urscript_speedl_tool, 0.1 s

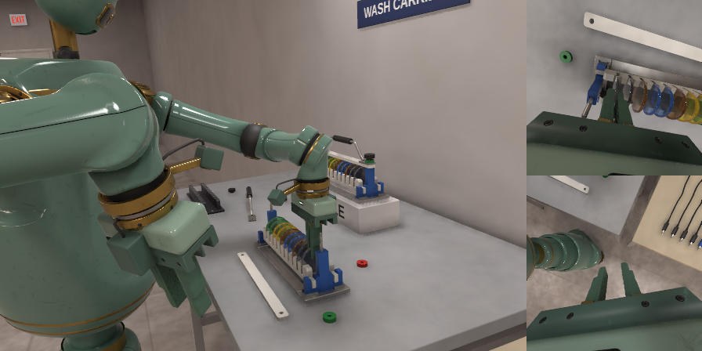R -101 231 398, 17 95 25, 83 0 -56, 26. L 76 355 754, -1 100 -1, -34 0 94, 4. Base. Camera 434, -2 24 97, 100 8 0

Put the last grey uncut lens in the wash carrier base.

speedl(in_tool([0.000, 0.000, 0.000, 0.00, 0.00, 0.00]), a=5) # right
rq_move(195) # right
speedl(in_tool([0.001, -0.002, 0.005, 0.00, 0.00, 0.00]), a=5) # left
rq_move(255) # left
set_base([0.000, 0.000, 0.00])
